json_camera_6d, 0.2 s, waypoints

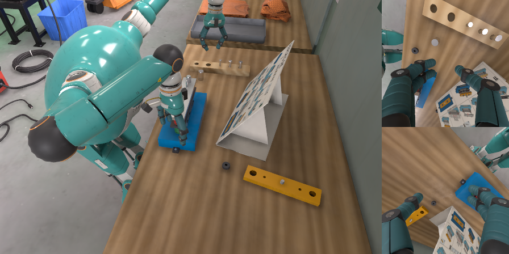R -50 7 796, 1 70 71, -51 -61 61, 86, tips 0 -52 145, 12 51 147, -12 51 147. L 95 -358 1190, -2 75 66, 99 -8 12, 36, tips 0 27 145, 12 -26 146, -12 -26 146. Base. Camera 784, -1 -70 -71
{"right": {"position": [-0.050, 0.007, 0.796], "rotation": [-0.862, 0.371, -0.346, -0.507, -0.610, 0.609], "gripper": 0.086, "thumb": [0.000, -0.052, 0.145], "index": [0.012, 0.051, 0.147], "middle": [-0.012, 0.051, 0.147]}, "left": {"position": [0.095, -0.358, 1.190], "rotation": [-0.141, -0.655, 0.742, 0.990, -0.076, 0.120], "gripper": 0.036, "thumb": [0.000, 0.027, 0.145], "index": [0.012, -0.026, 0.146], "middle": [-0.012, -0.026, 0.146]}, "base": [0.000, 0.000, 0.000]}

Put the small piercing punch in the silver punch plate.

{"right": {"position": [-0.050, 0.017, 0.787], "rotation": [-0.899, 0.320, -0.300, -0.438, -0.632, 0.640], "gripper": 0.087, "thumb": [0.000, -0.052, 0.145], "index": [0.012, 0.051, 0.147], "middle": [-0.012, 0.051, 0.147]}, "left": {"position": [0.125, -0.371, 1.251], "rotation": [-0.243, -0.634, 0.734, 0.970, -0.148, 0.194], "gripper": 0.025, "thumb": [0.000, 0.018, 0.143], "index": [0.012, -0.020, 0.145], "middle": [-0.012, -0.019, 0.144]}, "base": [0.000, 0.000, 0.000]}
